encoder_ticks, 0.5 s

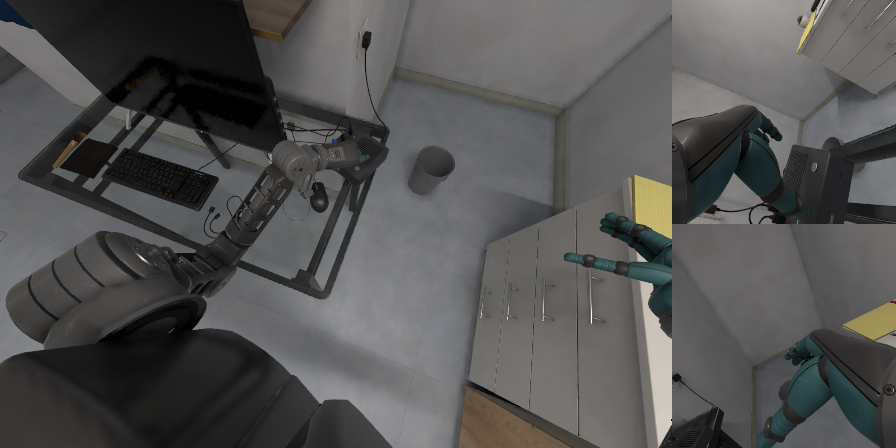R joints 27 47 -13 109 -109 52 -125, 604 -217 306, 18 83 -52, 98 -18 5, 96, tips 15 -12 123, 21 106 124, 4 106 125, -13 107 122. L joints -4 15 7 123 30 -59 -44, 539 295 125, 53 21 -82, -72 63 -30, 61, tips 15 5 124, 15 -99 125, 6 -43 74, -10 -40 66. Torso joints 306. Camera 201 38 689, 27 25 -93, 68 -73 0
2355,2588,1901,3288,804,2645,626,96,15,-12,123,21,106,124,4,106,125,-13,107,122,2002,2223,2131,3452,2384,1374,1546,61,15,5,124,15,-99,125,6,-43,74,-10,-40,66,306

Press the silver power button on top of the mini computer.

2355,2588,1901,3288,805,2645,625,96,15,-12,123,21,106,124,4,106,125,-13,107,122,2012,2212,2134,3417,2428,1420,1515,61,15,6,124,15,-99,126,6,-44,74,-10,-40,66,306
